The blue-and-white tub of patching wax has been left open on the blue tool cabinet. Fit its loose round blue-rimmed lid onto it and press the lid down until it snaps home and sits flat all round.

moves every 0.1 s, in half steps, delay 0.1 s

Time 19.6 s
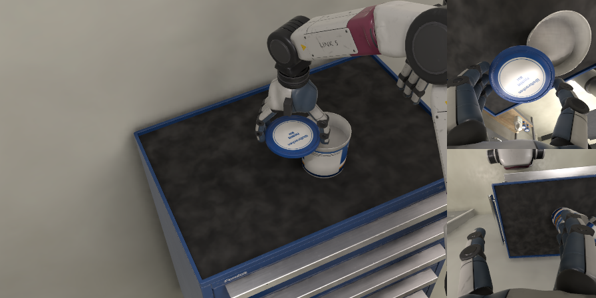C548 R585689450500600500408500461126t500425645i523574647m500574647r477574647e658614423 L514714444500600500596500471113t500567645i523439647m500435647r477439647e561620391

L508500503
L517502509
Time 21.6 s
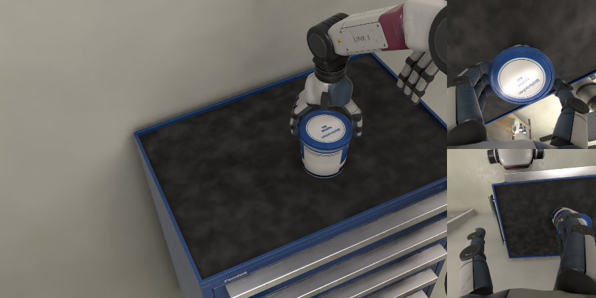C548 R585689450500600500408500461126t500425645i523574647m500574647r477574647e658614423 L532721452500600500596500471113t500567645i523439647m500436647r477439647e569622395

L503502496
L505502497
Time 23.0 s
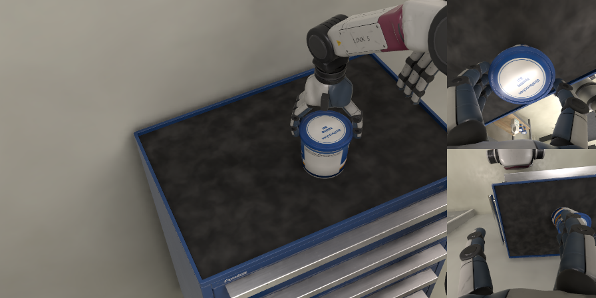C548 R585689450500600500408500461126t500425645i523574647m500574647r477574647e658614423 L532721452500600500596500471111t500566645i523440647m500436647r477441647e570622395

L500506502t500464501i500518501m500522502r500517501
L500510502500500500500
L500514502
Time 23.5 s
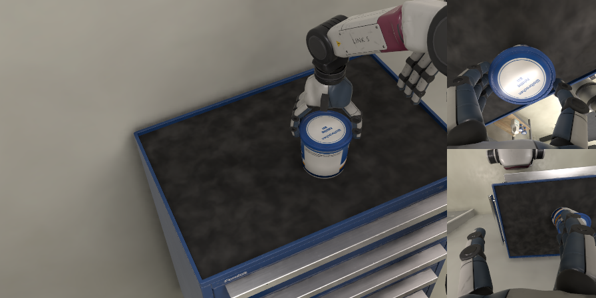C548 R586689450500600500408500461126t500425645i523574647m500574647r477574647e658614423 L532721452500600501596500471111t500565645i523441647m500437647r477441647e569622395

L500522500
L500522500
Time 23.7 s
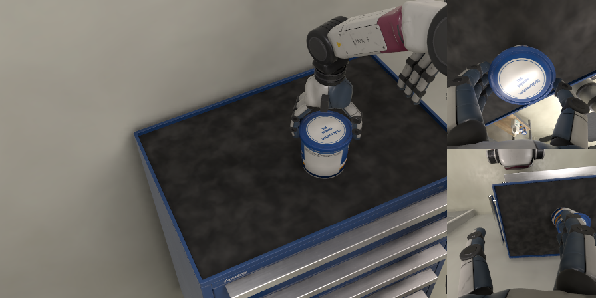C548 R586689450500600500408500461126t500425645i523574647m500574647r477574647e658614423 L532722452500600501596500471111t500565645i523441647m500437647r477441647e569622395

hold
hold
L500510500t500475502i500513501m500514502r500511501
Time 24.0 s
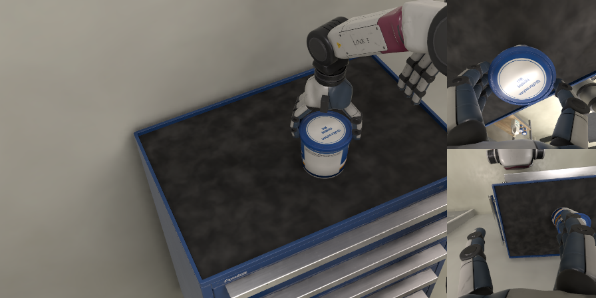C548 R586689450500600500408500461126t500425645i523574647m500574647r477574647e658614423 L532722452500600501596500471111t500565645i523441647m500437646r477441647e569622395

L500502500t500493502i500504501m500504501r500503501
L500500502t500501500i500499500m500499500r500499500
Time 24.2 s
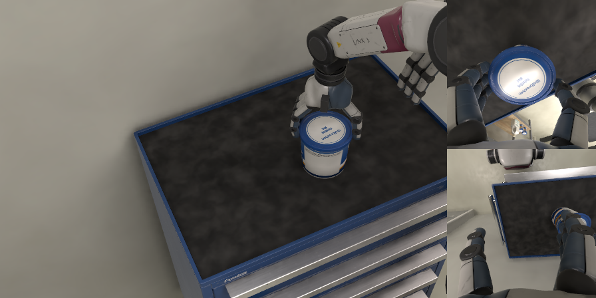C548 R585689450500600500408500461126t500425645i523574647m500574647r477574647e658614423 L532721452500600500596500471113t500567645i523440647m500436646r477441647e569622395

L500496500t500502500i500498500m500498500r500498500
L500486500t500503500i500497500m500497500r500497500
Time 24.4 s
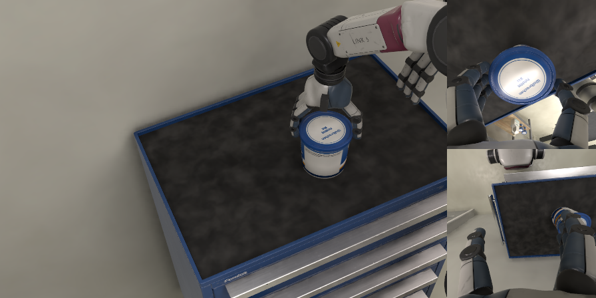C548 R585689450500600500408500461126t500425645i523574647m500574647r477574647e658614423 L532721452500600500596500471115t500568645i523439647m500435646r477440647e569622395

L500474500t500503500i500495500m500496500r500495500
L503458492t500506501i500487500m500494501r500488500
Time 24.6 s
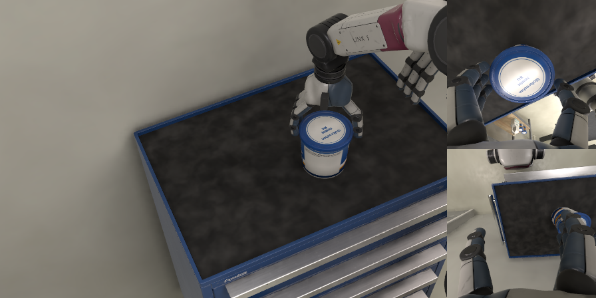C548 R585689450500600500408500461126t500425645i523574647m500574647r477574647e658614423 L532717452500600500596500471121t500570645i523435647m500432646r477436647e570621394

L507450481i500489500m500494500
L517454454t500505500m500495500r500493500
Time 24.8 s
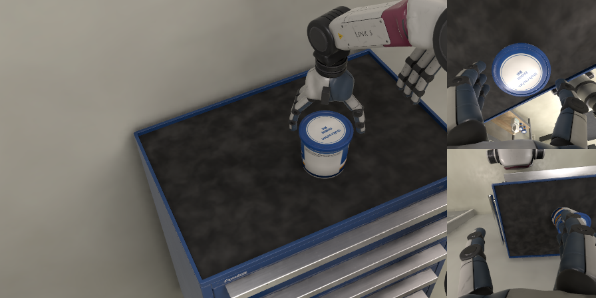C548 R585689450500600500408500461126t500425645i523574647m500574647r477574647e658614423 L533713450500600501596500471126t500574645i523427646m500428647r477428647e571618391

L527464427i500499500m500498500r500498500e524454433
L529470423t500501500e515456427
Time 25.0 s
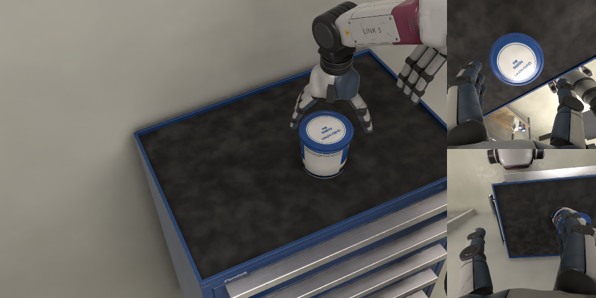C548 R585689450500600500408500461126t500425645i523574647m500574647r477574647e658614423 L535709443500600501596500471126t500576645i523425646m500426646r477426647e574614383

L526476435e513466437
L517484454
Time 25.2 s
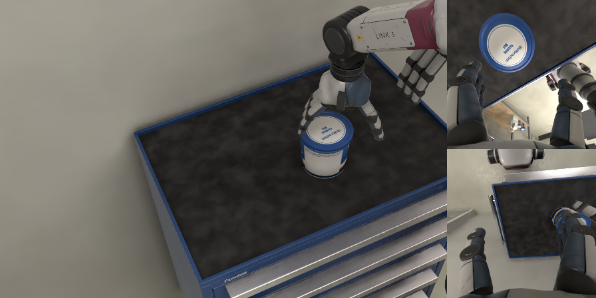C548 R585689450500600500408500461126t500425645i523574647m500574647r477574647e658614423 L539706434500600501596501471126t500576645i523426646m500426647r477426647e576610376

L513490467
L507496483
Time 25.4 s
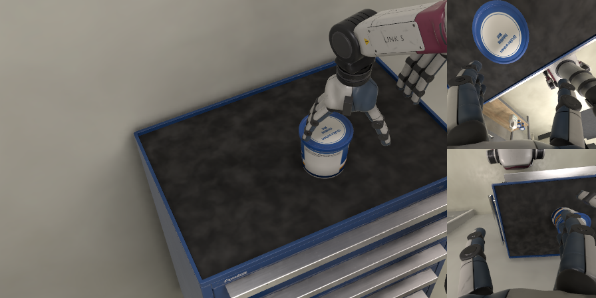C548 R585689450500600500408500461126t500425645i523574647m500574647r477574647e658614423 L540705431500600501596500471126t500576645i523426646m500426647r477426647e577608373

hold
hold
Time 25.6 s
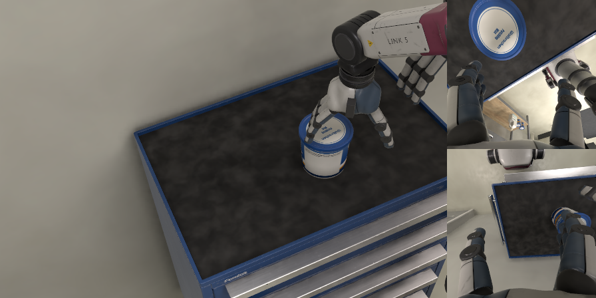C548 R585689450500600500408500461126t500425645i523574647m500574647r477574647e658614423 L540705431500600501596500471126t500576645i523426646m500426647r477426647e578608372

L500500500
hold
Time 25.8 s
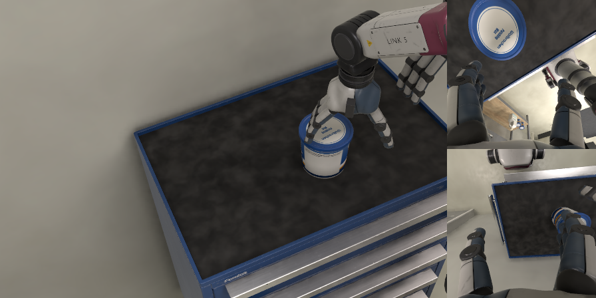C548 R585689450500600500408500461126t500425645i523574647m500574647r477574647e658614423 L540705431500600500596500471126t500576645i523426646m500426647r477426647e577608372

hold
hold
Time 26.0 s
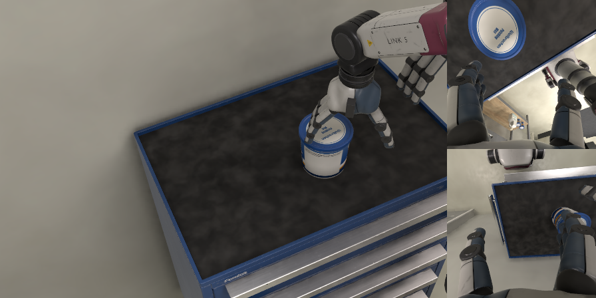C548 R585689450500600500408500461126t500425645i523574647m500574647r477574647e658614423 L540705431500600500596500471126t500576645i523426646m500426647r477426647e578608372

hold
hold
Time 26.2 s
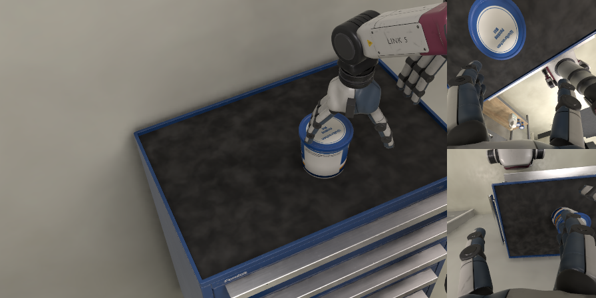C548 R585689450500600500408500461126t500425645i523574647m500574647r477574647e658614423 L540705431500600500596500471126t500576645i523426646m500426647r477426647e577608372

hold
hold
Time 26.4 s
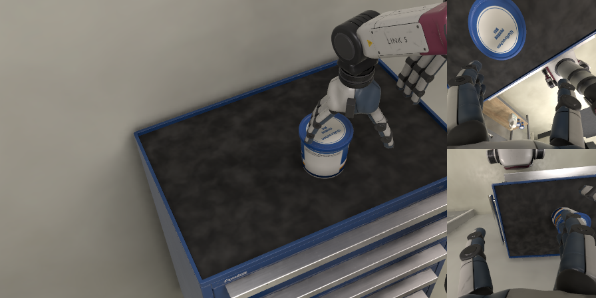C548 R585689450500600500408500461126t500425645i523574647m500574647r477574647e658614423 L540705431500600500596500471126t500576645i523426646m500426647r477426647e577608372

hold
hold
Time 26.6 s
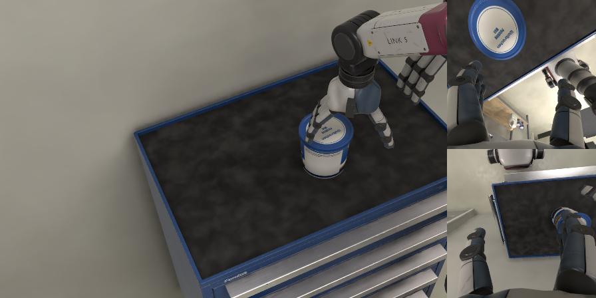C548 R585689450500600500408500461126t500425645i523574647m500574647r477574647e658614423 L540705431500600500596500471126t500576645i523426646m500426647r477426647e577608372

hold
hold
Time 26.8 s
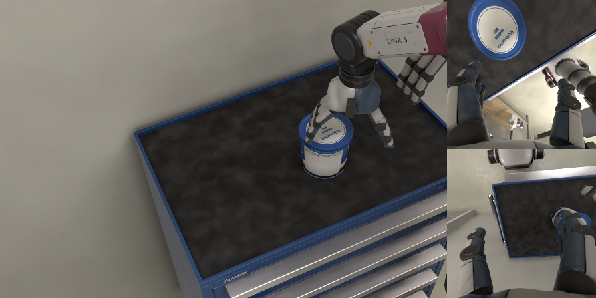C548 R585689450500600500408500461126t500425645i523574647m500574647r477574647e658614423 L540705431500600500596500471126t500576645i523426646m500426647r477426647e577608372

done
